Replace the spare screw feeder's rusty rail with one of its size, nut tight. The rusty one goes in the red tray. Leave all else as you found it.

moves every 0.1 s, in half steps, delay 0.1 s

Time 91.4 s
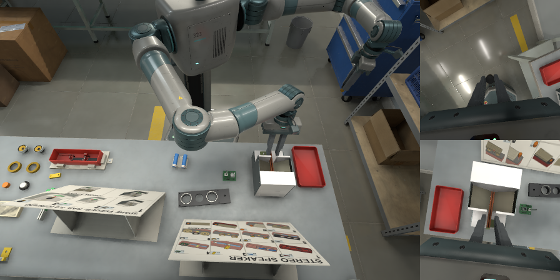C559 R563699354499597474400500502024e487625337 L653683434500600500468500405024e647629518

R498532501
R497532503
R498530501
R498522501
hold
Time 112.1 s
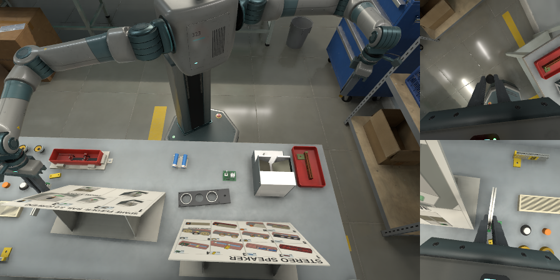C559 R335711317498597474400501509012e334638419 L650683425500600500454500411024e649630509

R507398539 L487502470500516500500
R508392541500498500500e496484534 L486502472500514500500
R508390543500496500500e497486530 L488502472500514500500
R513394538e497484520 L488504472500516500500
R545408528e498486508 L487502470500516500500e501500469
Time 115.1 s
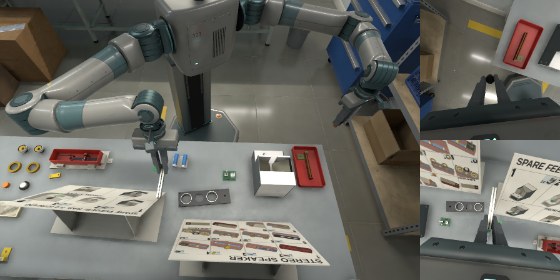C559 R463674324499597474400500503012e379620344 L635688387500600500409500458024e647633470

R628496551e638484434 L485500469500516500500
R626504556e638484442 L486500472500514500500
R626510558 L487500470500514500500
R624516558 L488500472498514500500
R624516558500498498500 L486500472498516500500
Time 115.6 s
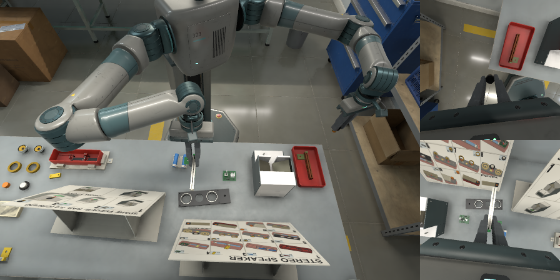C559 R489674332499596474400500503012e407617331 L632688380500600500405500468024e645634463

R622514557 L486500472498516500500
R623508560 L487500470500516500500
R625506562e650494492 L485500469500516500500
R627506561e651468505 L485502467500516500500
R626506558e647464514 L487502470498514500500
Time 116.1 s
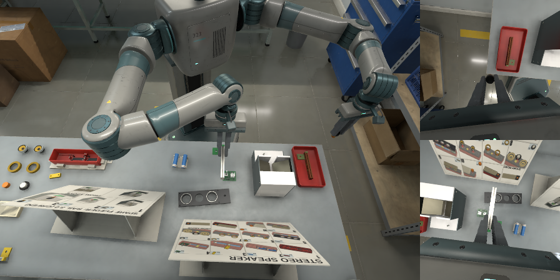C559 R514677344499597474400500503012e438617326 L629689374500600500402500479024e643634457

R623504560e643472521 L487502470498514500500
R621502559e638488526 L486500472498514500500
R613506543 L486500472500516500500
R601510523 L486500472500516498500
R593514507 L488500472500516498500
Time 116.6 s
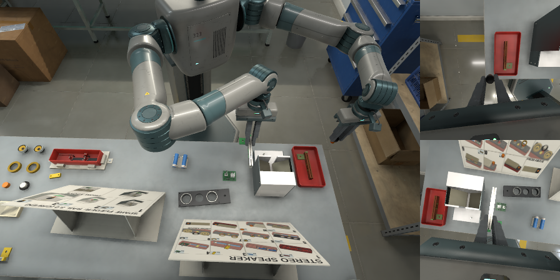C559 R540679356499597474400500502012e467612330 L627690367500600500401500489024e641634451

R588516502 L485500469500516500500
R589518500 L485498469500516500500
R586518501 L485498471498514500500
R564512500 L488496481498510500500
hold
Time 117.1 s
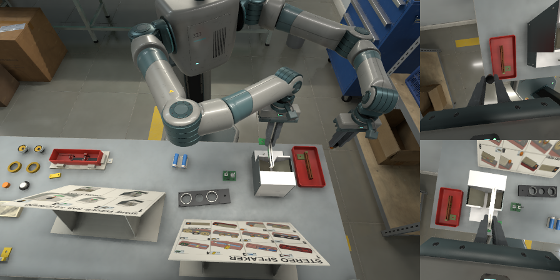C559 R559683357499597475400500503012e484615336 L625690361500600500400500500024e638634445

hold
hold
hold
hold
R498498501
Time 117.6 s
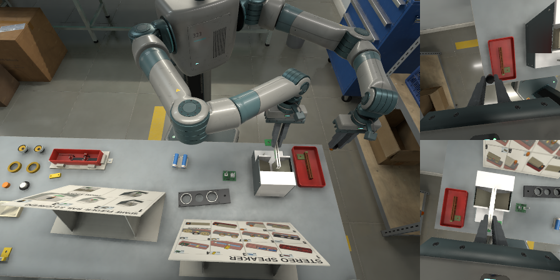C559 R564684357500597474400501502012e487616337 L624690360500600499400500503024e638634444

hold
R496498501 L498498500
hold
hold
R496498501
hold
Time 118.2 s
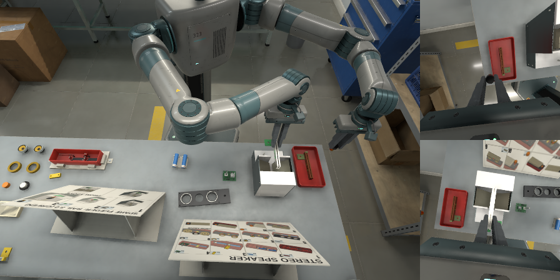C559 R564684357500597474400501502012e487616337 L625690360500600499400500503024e637634444

hold
R496518499
R497542497
R497562495
R498566493
R497552495
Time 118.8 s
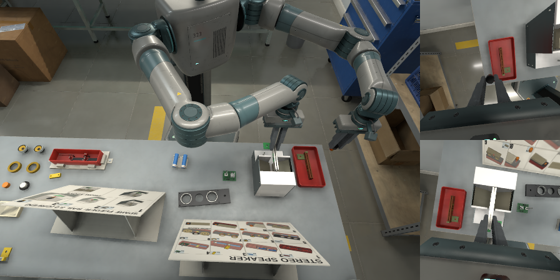C559 R563691356500597474400500502012e487619337 L625690360500600499400500503024e637634444

R495538497
R496522499
R496518501
R498516501
R500516502
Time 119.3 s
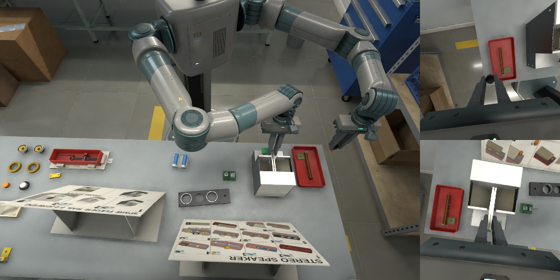C559 R563699355500597474400501502012e487624337 L625690360500600499400500503024e638634444

R500510502
hold
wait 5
R496496499
hold
hold
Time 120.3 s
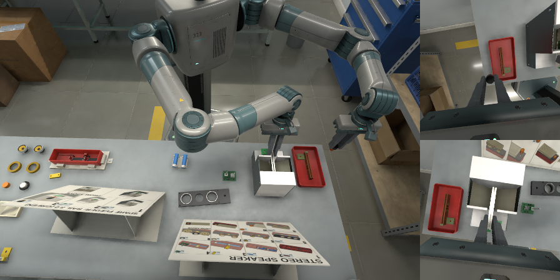C559 R563701355500597474400501502012e487626337 L625690360500600499400500503024e638634444

hold
R498498501
R496500499
R496502499
R497502497
hold
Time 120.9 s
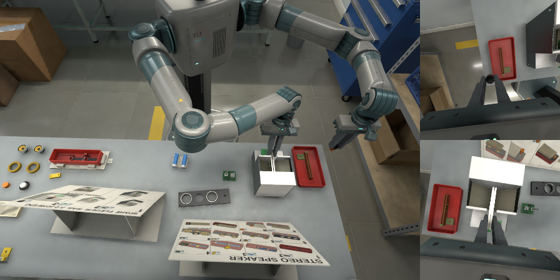C559 R563701355500597474400501502012e487626337 L625690360500600499400500503024e638634444

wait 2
R496498499
R496502499 L496498501
R496504499
R496506499
R496504499
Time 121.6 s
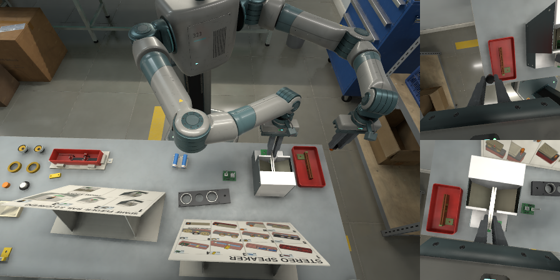C559 R563702355500597474400501502012e487627337 L624690360500600499400500503024e637634444

R498496500
R496496499
hold
hold
hold
hold
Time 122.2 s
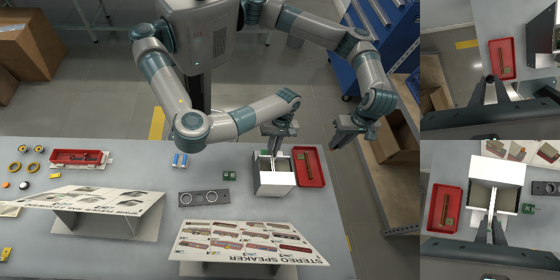C559 R563702355500597475400501502012e486627336 L624691360500600499400500503024e637634444

hold
R496498499
hold
R496502499
R498504500
R498506500
R496508499
R496506499
R496504499
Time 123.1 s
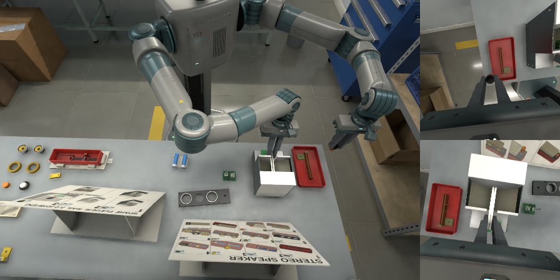C559 R563703355500597475400501502012e487628337 L624691360500600499400500503024e637634444

R498496501
hold
hold
hold
hold
hold
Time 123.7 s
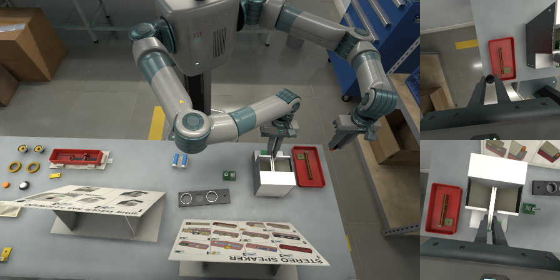C559 R563703355500597474400501502012e487628337 L624691360500600499400500503024e637634444

hold
R496498499
R496502499
hold
R496504499
R496502499
R496504499
hold
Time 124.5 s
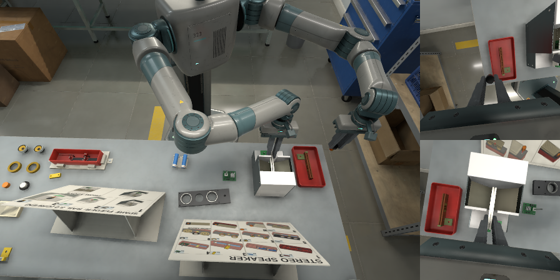C559 R563704355500597475400501502012e487628337 L625691360500600499400500503024e637634444

R498504500
R498504500
R498504500
R496504499
R496504499
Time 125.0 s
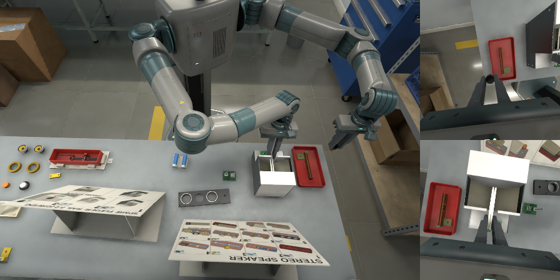C559 R563706355500597474400501502012e487629337 L624691360500600499400500503024e637634444

R496504499
R496504499
hold
R496504499
R496504499
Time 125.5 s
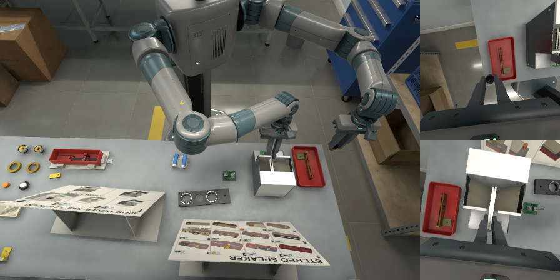C559 R563707355500597474400501502012e487630337 L624691360500600499400500503024e637634444

R496506499
R496506499
R496508499
R498498500
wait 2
R496498499
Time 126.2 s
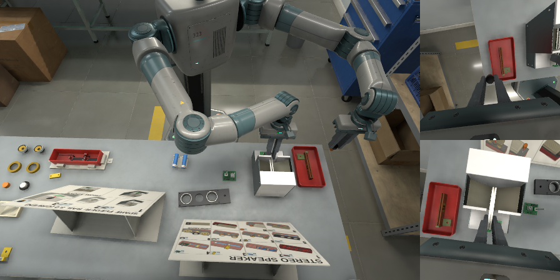C559 R563707355500597474400501502012e487630337 L624691360500600499400500503024e637634444

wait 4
R496500499
hold
R498502501
R496504501
hold
R496506501
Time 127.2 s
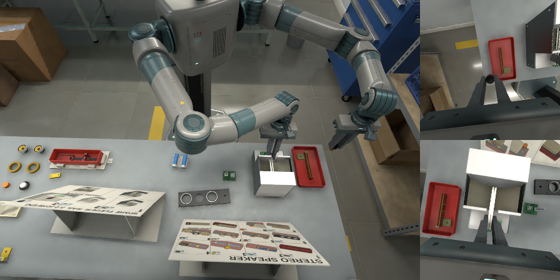C559 R563707355500597474400501502012e487630337 L624690360500600499400500503024e637634444

hold
R496508501
hold
hold
R496506501501500502514
R495502503501500502512
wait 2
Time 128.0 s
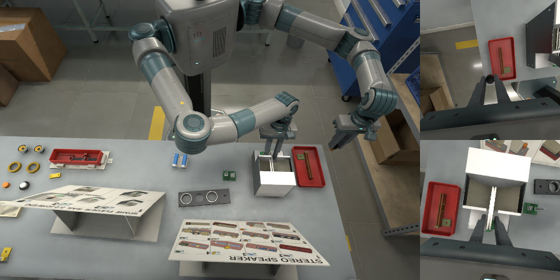C559 R563707355500597474400500502025e487630337 L624691360500600499400500503024e637634444

hold
R496496501
R498494500
R498490500
R498480500
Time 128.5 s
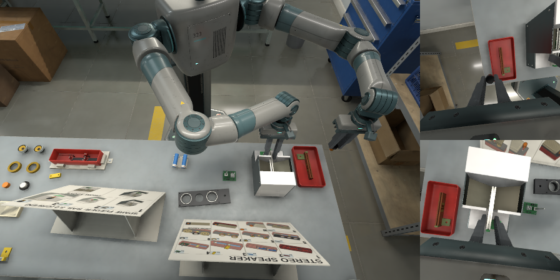C559 R563707355499597474400500502024e487630337 L624690360500600499400500503024e638634444

R496472501
R496466499
R496464499
R498458501
R497452505
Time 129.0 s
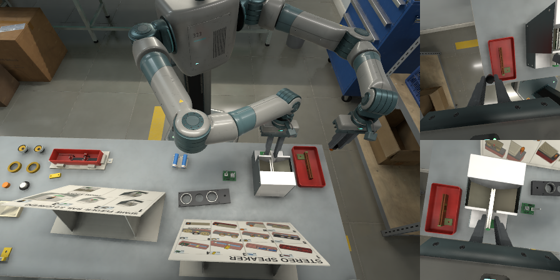C559 R563702355499597474400500502024e487627337 L624690360500600499400500503024e637634444

R499444506
R499444506
R499458504
hold
hold
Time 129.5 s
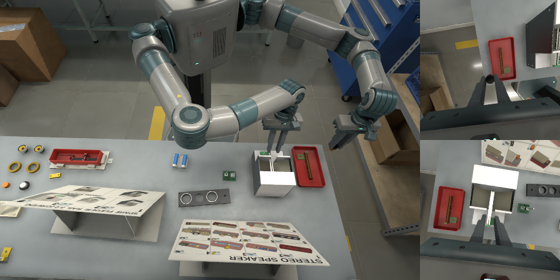C559 R563692355499597474400500502024e487621337 L624690360500600499400500503024e637634444

hold
hold
R470478505 L465496501
R440462510 L429496503
R413460511 L401498502
R399476510502500499500 L392498502
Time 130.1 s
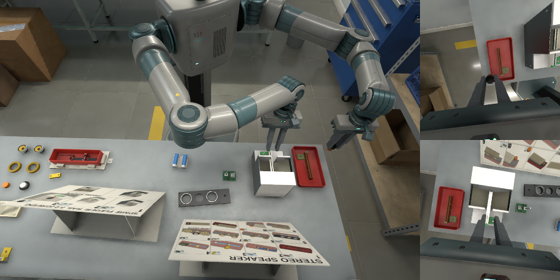C559 R560689356499597474400500502024e484619336 L621691360500600499400500503024e637634443

R397490507 L394500502
R400498506504500501500 L396502503
R400500506506500501500 L394500502
R398500503 L393498500e470504455
R396502503506500501500 L391498499e469500453
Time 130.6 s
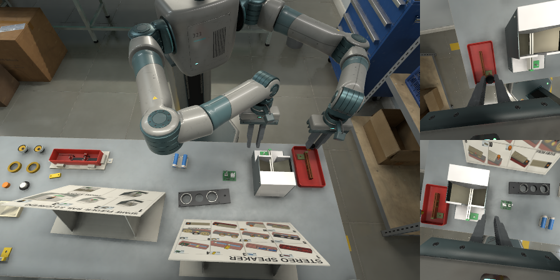C559 R540686357500597476400501502024e468617330 L600691360500600499400500503024e633637437

R397502501 L391500497
R399502501504500501500 L391500499
R401498502504500501500 L391498499
R400496504506500501500 L392496502
R398496503 L398498503
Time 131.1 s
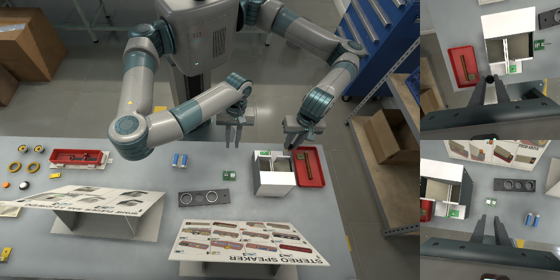C559 R520687357501598479400501502024e448618326 L578691359500600499400500502024e627637427

R396496503e394498502 L416508506
R399498501503500503500 L435518506
R401498502504500501500 L451528506
R407498501506500501500 L461530507
R431498503 L474522504
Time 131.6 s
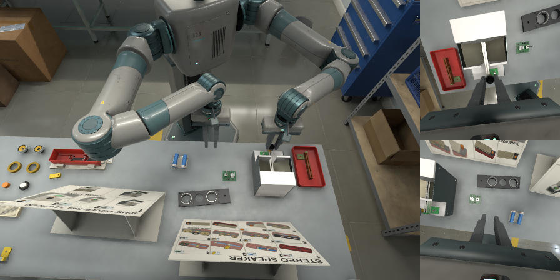C559 R499686357500598481400500501024e426618327 L561693359500600500400500503024e620639420

hold
hold
R500498502
hold
hold
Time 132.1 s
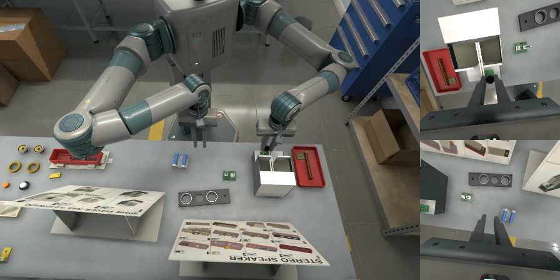C559 R490686357500599483400500501024e416619328 L558696359500600500400500503024e618641419

hold
hold
R503498505 L501498504
hold
hold
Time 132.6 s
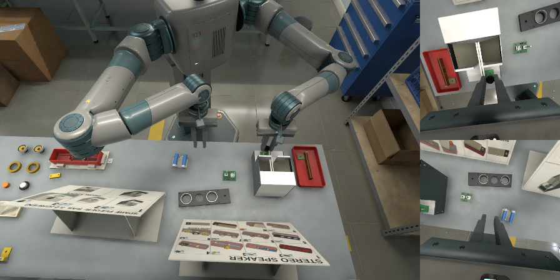C559 R490686357500599483400500502024e416619329 L558696359500600499400500503024e618641419

R501498502
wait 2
L499500504
L497504503
L497508503
L496508501
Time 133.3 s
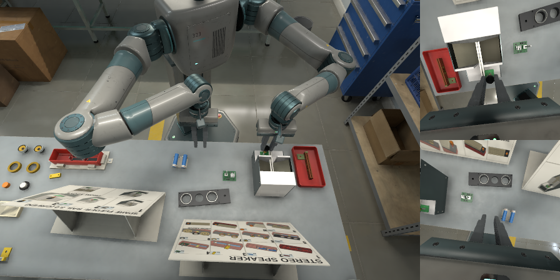C559 R490686357500599483400500502024e416619328 L558697360500600499400500503024e618641419

hold
hold
L501500502
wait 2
L500498502
L500498502
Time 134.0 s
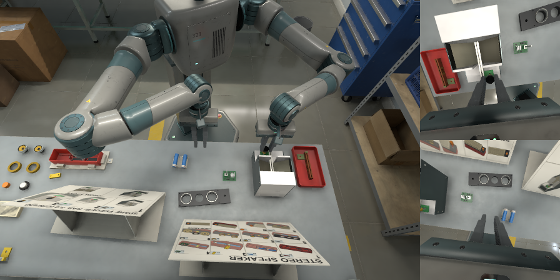C559 R490686357500599483400500502024e416619328 L557698360500600499400500503024e618642419

hold
L502500500
L502502500
L502504500
L501504502
L501504502
L500504502
